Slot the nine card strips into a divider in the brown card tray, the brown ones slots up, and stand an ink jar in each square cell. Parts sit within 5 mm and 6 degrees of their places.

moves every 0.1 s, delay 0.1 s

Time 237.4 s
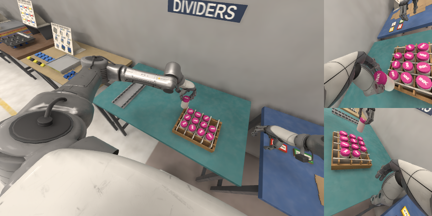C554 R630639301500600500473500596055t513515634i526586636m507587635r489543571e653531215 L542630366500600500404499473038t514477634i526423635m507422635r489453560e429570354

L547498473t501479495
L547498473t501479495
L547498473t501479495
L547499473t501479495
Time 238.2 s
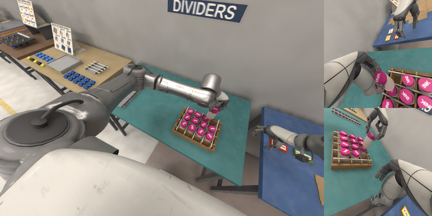C554 R630639301500600500473500596055t513515634i526586636m507587635r489543571e653531215 L582631345499600500404499473038t514477634i526423635m507422635r489453560e470579352

L512524491t501479495
L503524497t501479495
L499520500t501479495
L498512500t501479495
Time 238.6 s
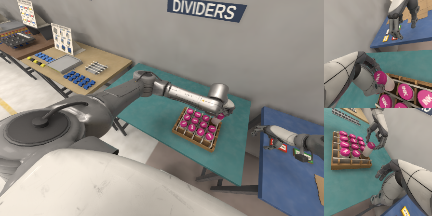C553 R630640302500600500473500596055t513515634i526586636m507587635r489543571e652531215 L590639341499600500404499473038t514477634i526423635m507422635r489453560e477584347

L498505499t501479495m500510497
Lt501479495
Lt501479495
Lt501479495
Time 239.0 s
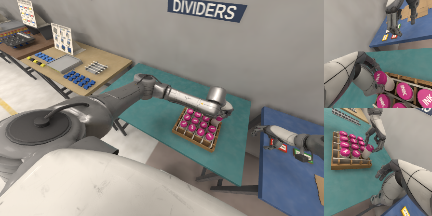C553 R630639301500600500473500596055t513515634i526586636m507587635r489543571e653531215 L590644341499600500404499473038t514477634i526423635m507422635r489453560e478587346

Lt501479495
Lt501479495
Lt501479495
L498498500t501479495
L497498500t501479495
Lt501479495
Lt501479495
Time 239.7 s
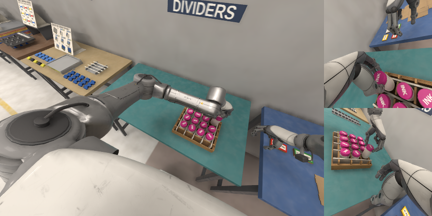C553 R630639302500600500473500596055t513515634i526586636m507587635r489543571e653531215 L590643341499600500404500473038t514477634i526423635m507422635r489453560e477587346

Lt501479495
Lt501479495
L498499499t501479495
L497500500499500499500t501479495
L497501500t501479495
L497501499499500499500t501479495
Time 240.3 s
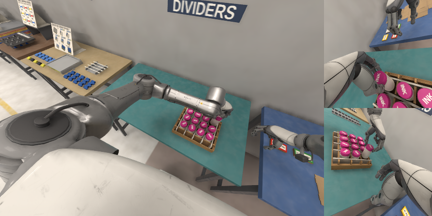C553 R630639302500600500473500596055t513515634i526586636m507587635r489543571e653531215 L589644341500600500404500473038t514477634i526423635m507422635r489453560e476587346

L498503499t501479495
L498507499t501479495
L498514499t501479495
L498520499t501479495
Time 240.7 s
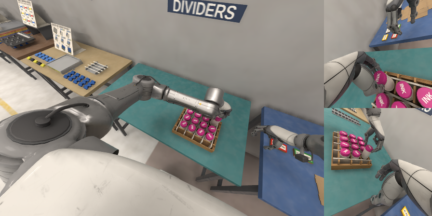C553 R630639301500600500473500596055t513515634i526586636m507587635r489543571e653531215 L589646341501600499404500473038t514477634i526423635m507422635r489453560e476589346

L499524499t501479495e503511493
L498525500t501479495e503512492
L499521500t501479495e502510493
L498515499t501479495
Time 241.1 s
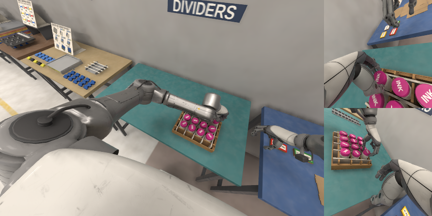C553 R630639301500600500473500596055t513515634i526586636m507587635r489543571e653531215 L589656341500600499404500473038t514477634i526423635m507422635r489453560e476593343

L498507499t501479495
L498502499t501479495
Lt501479495
Lt501479495
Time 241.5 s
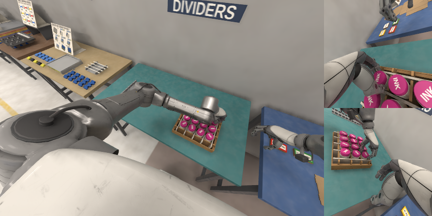C553 R630639301500600500473500596055t513515634i526586636m507587635r489543571e653531215 L589660341501600499404500473038t514477634i526423635m507422635r489453560e476596342

Lt501479495
L499500500t501489498i499505499m500505499
L499501500t500499500i500500501m500501500
Lt500501500i500499500m500499500
L499500499
L499499499t500500499i500499500m500499500
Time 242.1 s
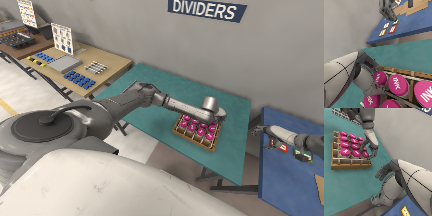C553 R630639302500600500473500596055t513515634i526586636m507587635r489543571e653531215 L589660341501600499404500473041t514479634i526422636m507421635r489453560e477596342

Li500498500m500499500
L498492500t499504500i500495500m500495500
L498481500t499507501i500493500m500493500r500502505
L497472500t499505501r500503507
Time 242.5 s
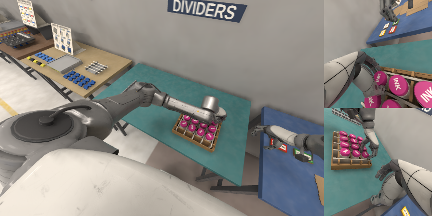C553 R630639302500600500473500596055t513515634i526586636m507587635r489543571e653531215 L589658341501600499404500473047t513481634i526418635m507418635r489453561e476595342

L494469501r500503507
L484471505r500501506
L470475512t500499500
L458482518e462484516
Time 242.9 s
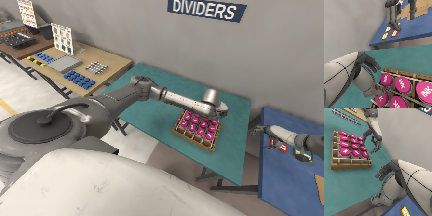C553 R630639302500600500473500596055t513515634i526586636m507587635r489543571e653531215 L585647343501600499404501473055t513485634i526414636m507413635r489457569e473590346

L451486521r500500501e456483515
L449488522e453484512
L449488521e452484509
L449489522e452482507
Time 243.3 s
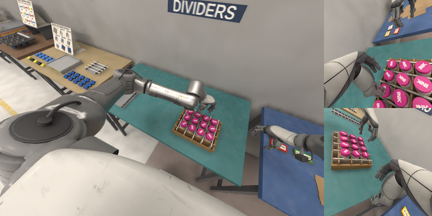C554 R630640302500600500473500596055t513515634i526586636m507587635r489543571e653531215 L568642350501600500404501473055t513484634i526414636m507413635r489456571e455584352

L448490522e453479505
L448490522
L448489522
L449490521
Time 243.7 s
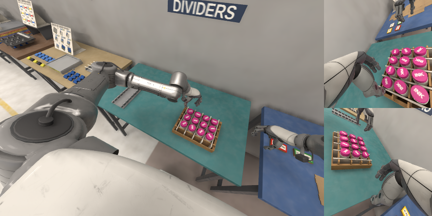C554 R630639301500600500473500596055t513515634i526586636m507587635r489543571e653531215 L547637359501600500404501473054t513484634i526414636m507413635r489456571e434576353

L452490520
L459491517
L470493513
L481496507
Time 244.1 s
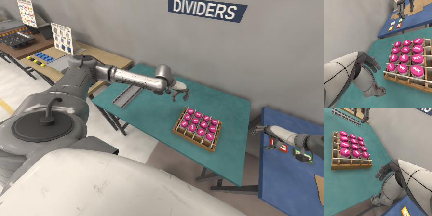C554 R630639301500600500473500596055t513515634i526586636m507587635r489543571e654531215 L527633368501600500404501473054t513484634i526414636m507413635r489456571e417567351

L492498503500500500500
hold
hold
hold
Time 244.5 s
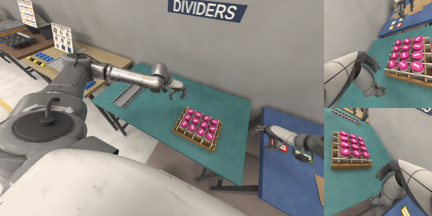C554 R630639301500600500473500596055t513515634i526586636m507587635r489543571e653531215 L524632370501600499404501473054t513484634i526414636m507413635r489456571e413565350

hold
hold
hold
hold
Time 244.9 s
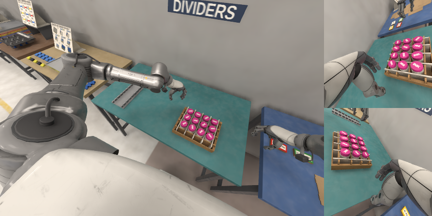C554 R630639301500600500473500596055t513515634i526586636m507587635r489543571e653531215 L524632369501600499404501473054t513484634i526414636m507413635r489456571e413565350

hold
hold
hold
hold
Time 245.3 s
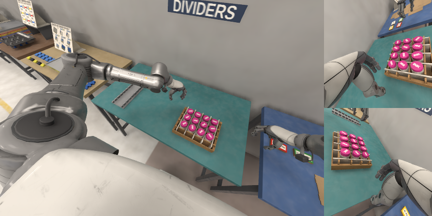C554 R630639301500600500473500596055t513515634i526586636m507587635r489543571e653531215 L524632369501600499404501473054t513484634i526414636m507413635r489456571e413565350

done
